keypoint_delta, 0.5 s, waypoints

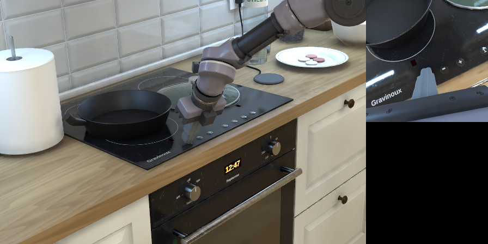R -14 624 1407, -29 85 45, 84 0 54, 0. Camera 1537, -2 38 92, 100 4 0

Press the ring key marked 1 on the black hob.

R530469533503500503512500505
